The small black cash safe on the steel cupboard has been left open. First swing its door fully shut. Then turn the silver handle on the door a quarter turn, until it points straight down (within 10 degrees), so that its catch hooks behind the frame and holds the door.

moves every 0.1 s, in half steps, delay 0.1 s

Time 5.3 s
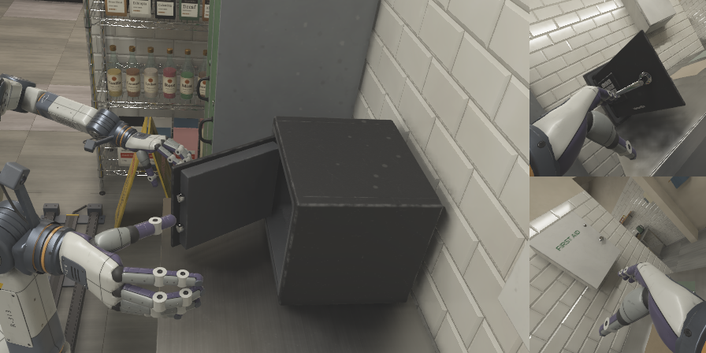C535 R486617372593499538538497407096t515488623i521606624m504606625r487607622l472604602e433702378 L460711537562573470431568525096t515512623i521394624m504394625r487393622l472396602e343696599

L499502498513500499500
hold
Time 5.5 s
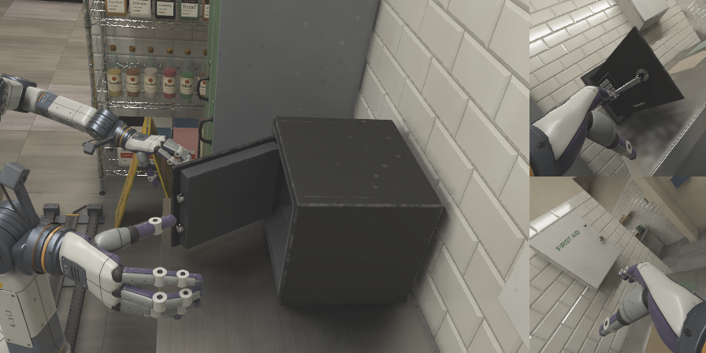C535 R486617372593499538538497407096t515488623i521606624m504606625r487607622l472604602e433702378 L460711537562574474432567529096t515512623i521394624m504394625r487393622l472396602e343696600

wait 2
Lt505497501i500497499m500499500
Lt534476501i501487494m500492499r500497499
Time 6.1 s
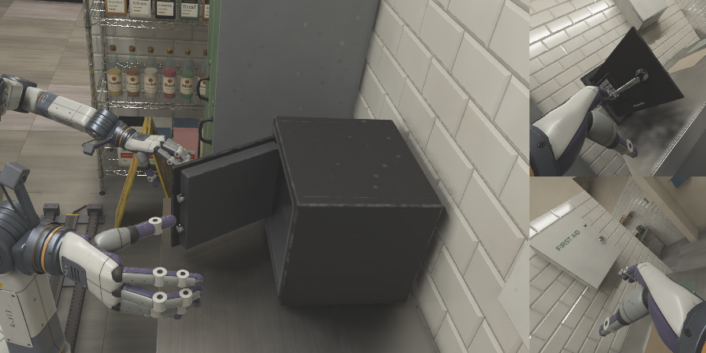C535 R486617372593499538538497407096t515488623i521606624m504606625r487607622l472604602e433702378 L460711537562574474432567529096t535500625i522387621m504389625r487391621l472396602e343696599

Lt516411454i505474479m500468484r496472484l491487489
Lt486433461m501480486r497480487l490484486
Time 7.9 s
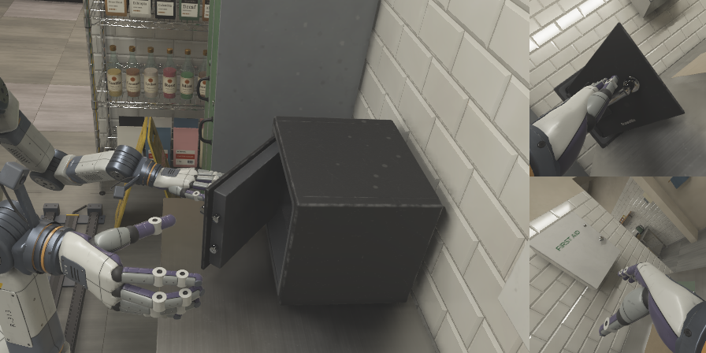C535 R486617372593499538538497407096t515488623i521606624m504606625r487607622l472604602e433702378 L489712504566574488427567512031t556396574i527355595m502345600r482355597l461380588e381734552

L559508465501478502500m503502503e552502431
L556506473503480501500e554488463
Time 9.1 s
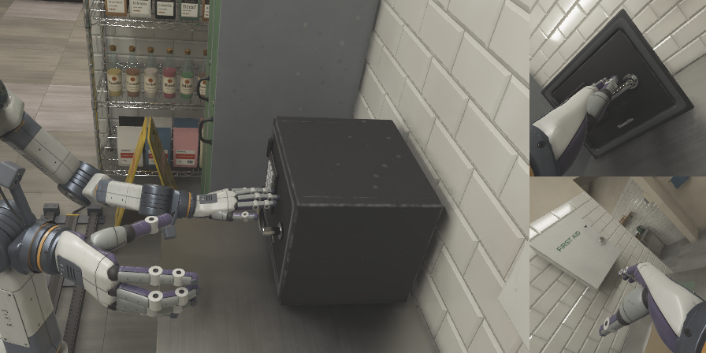C535 R484616372593499538538496407096t515488623i521606624m504606625r487607622l472604602e433702378 L512713495569572509429569491029t556396574i527355595m504349605r482355597l461379588e404726541

hold
Lm501498498
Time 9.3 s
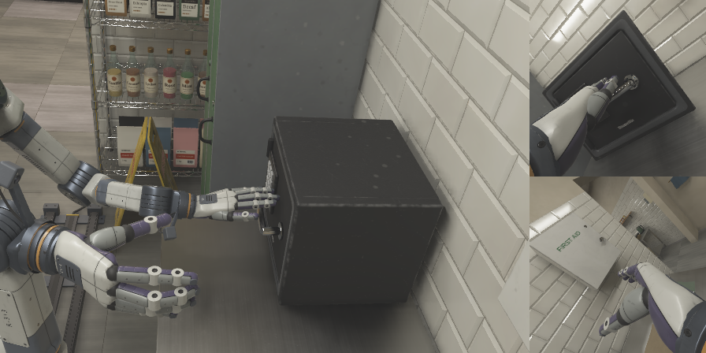C535 R484616372593499538538496407096t515488623i521606624m504606625r487607622l472604602e433702378 L512713495570571509429570491029t556396574i527355595m504350605r482355597l461379588e403726541

L513508505m501497497
L497518508499502512500m501497496e505490522
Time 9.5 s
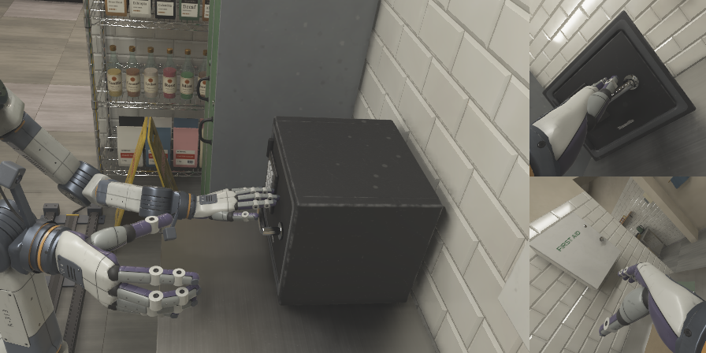C535 R484616372593499538538496407096t515488623i521606624m504606625r487607622l472604602e433702378 L512713495570571509430570491029t556396574i527355595m504350605r482355597l460379588e403726541

L481528506496504511500m501496496e494492540
L479542498485504507500m500498498e483504525
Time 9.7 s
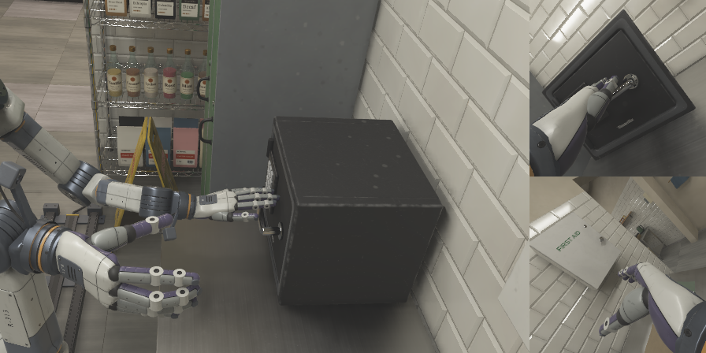C535 R485617372593499538538497407096t515488623i521606624m504606625r487607622l472604602e433702378 L511714495569572508429569491030t556396574i527355595m505348603r482355597l460379588e403726543

L487548486472502501500m499500500
L498542477465502500500
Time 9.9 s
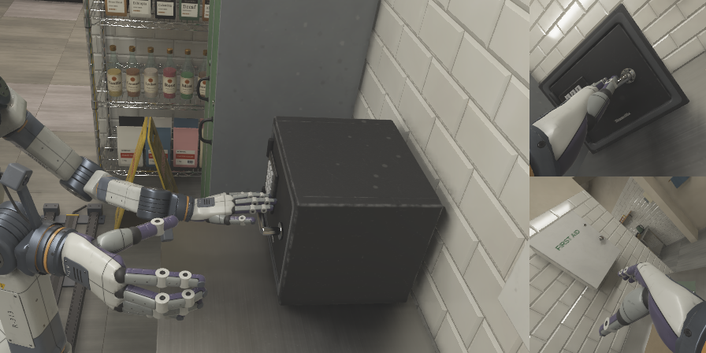C535 R486617373593499538538497407096t515488623i521606624m504606625r487607622l472604602e433702378 L510719495568574505427568489031t556396574i527355595m505345601r482355597l460379588e401726546

L503542472461502502500r500502502
L507544471460500503500i500503503r500506509
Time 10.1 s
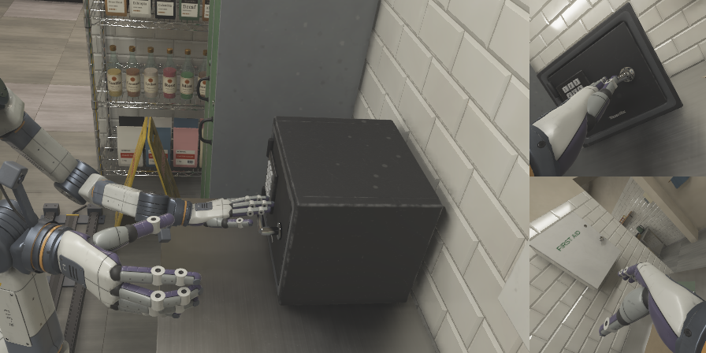C535 R484616372593499538538496407096t515488623i521606624m504606625r487607622l472604602e433702378 L509720492570571493429567480033t556396574i527352592m505343598r482349588l460379588e398729543

L509544470460500503500i500504504r500509512e484514479
L508538468460502503500i500505505m499506507r500510514e493506490
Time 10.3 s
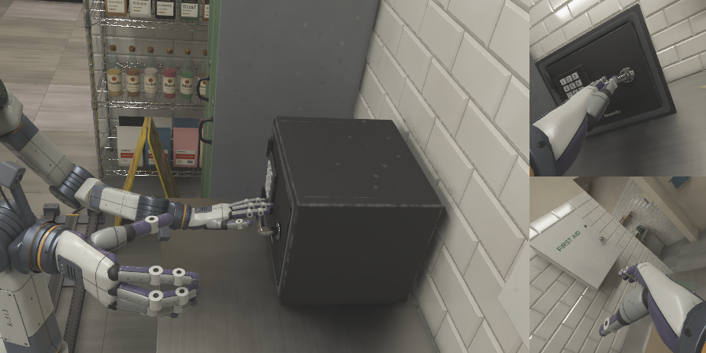C535 R485616373593499538538496407096t515488623i521606624m504606625r487607622l472604602e433702378 L510722490571569483430565470034t556396574i527353592m505343597r482347586l460379588e396731540

L507534466460502503500i500504505m499506508r499509513e493508484
L505530463458502503500i500504504m499506508r499511514e486514469
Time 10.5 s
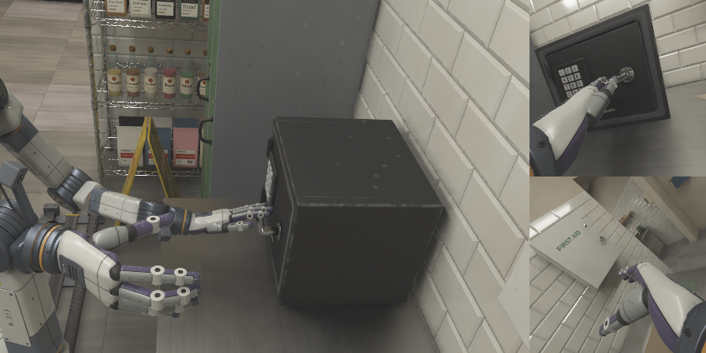C535 R485616373593499538538496407096t515488623i521606624m504606625r487607622l472604602e433702378 L510723488572566477431563464032t556396574i527355594m505343597r483348588l460379588e396731540

L506528460457502502500i500504505m499504506e484514463
L506526458457504502500i500504505m499506507r500511514e490508472
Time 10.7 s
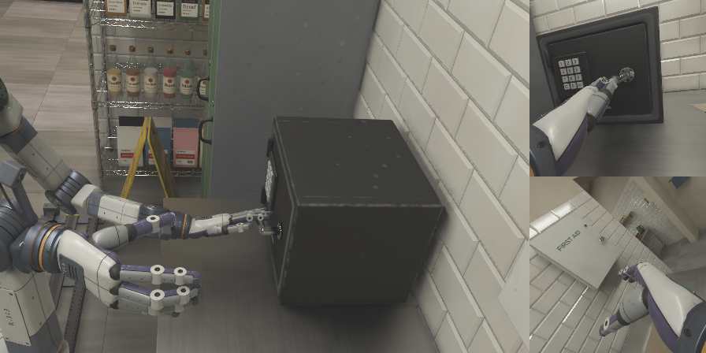C535 R485616373593499538538496407096t515488623i521606624m504606625r487607622l472604602e433702378 L511724484573559466432557453031t556396574i527356596m504344599r482349589l460379588e394733535

L505522456457504502500i500504505m500507508r500511513e496504480
L505518456459504501500m500508509r500512514
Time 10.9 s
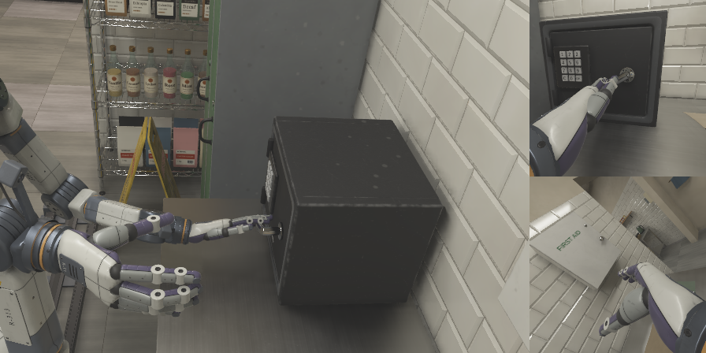C535 R485616373593499538538496407096t515488623i521606624m504606625r487607622l472604602e433702378 L511724481574553458433551446031t556396574i527357596m504344599r482351591l460379588e394733533

L504516455459506501500r500513514
L503512453457506502500r500514515e492506466
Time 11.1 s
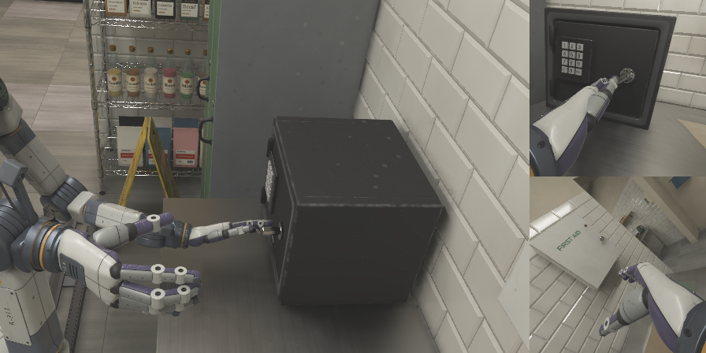C535 R485616373593499538538496407096t515488623i521606624m504606625r487607622l472604602e433702378 L511724478575546452434544439029t556396574i527357597m504346602r482352593l460379588e392734530

L504508450457506502500r500514515e503500477
L506504449459506501500l500501500e506498480
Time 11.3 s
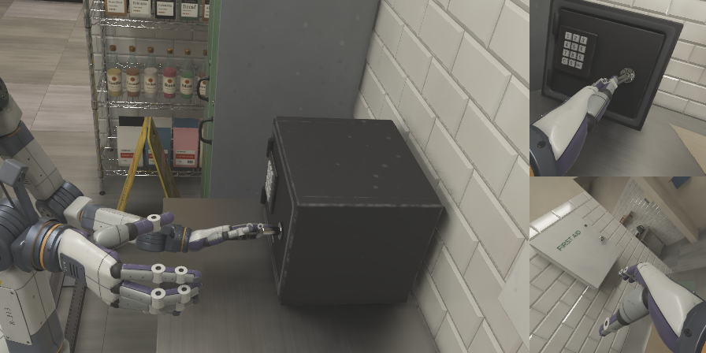C535 R485616373593499538538496407096t515488623i521606624m504606625r487607622l472604602e433702378 L512724476575540447434538435029t556396574i527358598m504347603r482353595l460379588e392735528

L505500447458506499500r501514514e507498477
L503496444458508499500e508496474
